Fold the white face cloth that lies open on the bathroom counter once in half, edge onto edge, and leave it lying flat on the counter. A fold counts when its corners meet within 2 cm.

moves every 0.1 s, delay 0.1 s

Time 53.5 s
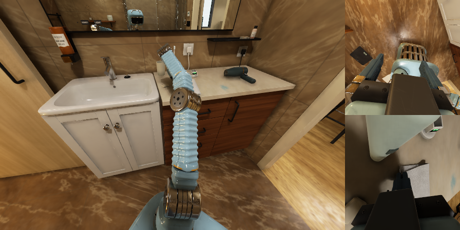C538 R517578441543582538586450510003e513559347 L376571246500600500553500585094e426536189

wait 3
R501498498
R501497498
R501495498501499499500
R501493498502499499500
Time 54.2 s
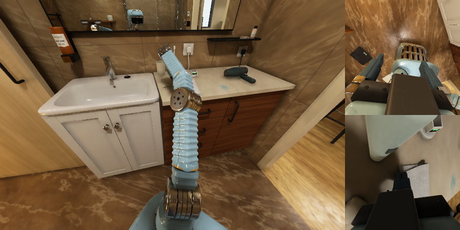C538 R517578441543582539586450510002e514559347 L376571246500600500553500585094e426536189

R502491498503499498500e507495495
R502489497504498498500
R502489498504497498500
R501488498505497498500
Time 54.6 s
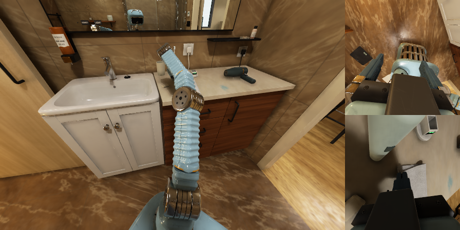C538 R518576440544579542585448510002e516557345 L376571247500600500553500585094e426536188

R502487499505497497500
R502487500506497497500
R502487501506497497500
R502487501506497497500
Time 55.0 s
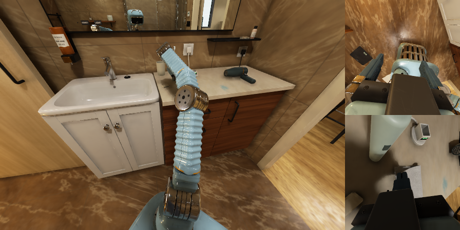C538 R518571440545575549582444510002e518554340 L376571246500600500553500585094e426536189

R502486503506496497500
R502487505506496497500
R502489507505496497500
R501493507504496498500
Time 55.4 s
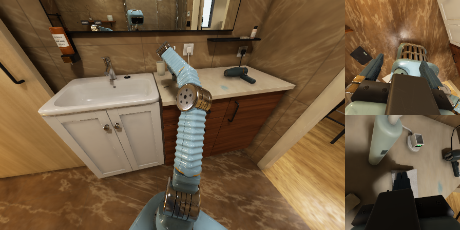C538 R519567442545569557580440509002e519551337 L376571247500600500553500585094e426536189

R501495507504497499500
R501496507504498499500
R500497507503498499500
R499498506502498499500
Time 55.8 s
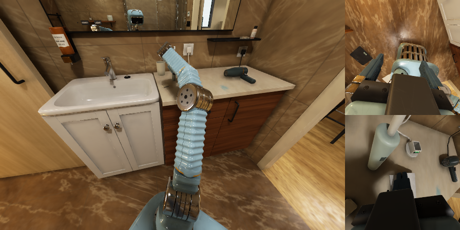C538 R519566445544565562578438509002e520551337 L376571247500600500553500585094e426536189

R500498504
R500497502
R500497500501500500500
R500498499
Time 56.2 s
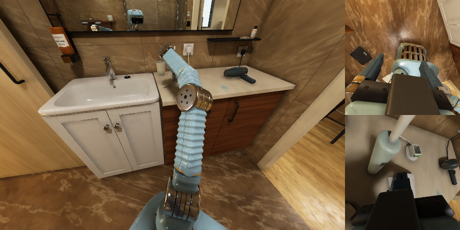C538 R519565448544563564577437509002e519552338 L376571247500600500553500585094e426536189

hold
hold
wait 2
R500499499
R499500499
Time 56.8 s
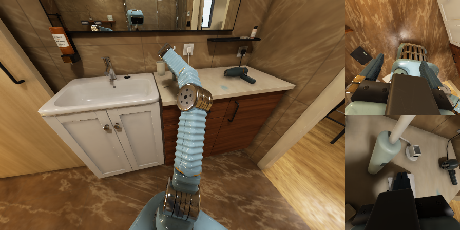C538 R519565448544563564577437509002e520551338 L376571247500600500553500585094e426536189

R498502498499501500500
R497504497498501500500
R497507497498502500500
R497508498498502500500
